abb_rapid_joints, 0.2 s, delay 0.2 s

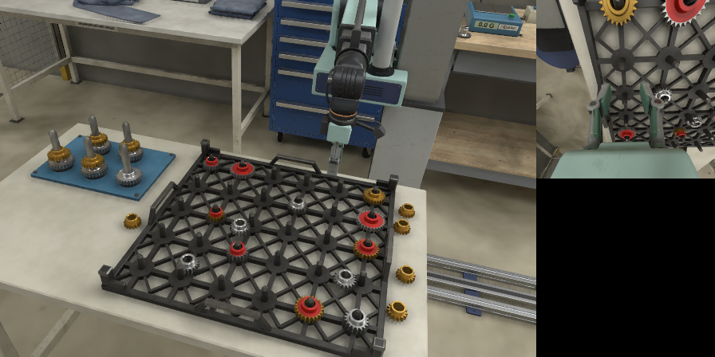R joints -93 88 46 46 0 -89 94, 18 550 102, 1 0 -100, 0 100 0, 47. Torso joints 655. Base. Camera -51 1482 736, 20 -77 -60, -96 -28 4
MoveAbsJ [-93.5,88.4,46.0,46.5,-0.4,-88.7,93.6], vmax, fine, tool0;
g_MoveTo 46.7;
Set_torso [655.0];
Set_base [0.0,0.0,0.0];

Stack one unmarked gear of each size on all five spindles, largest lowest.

MoveAbsJ [-104.0,86.9,51.7,52.1,0.1,-87.1,104.1], vmax, fine, tool0;
Set_base [-0.2,0.0,0.0];
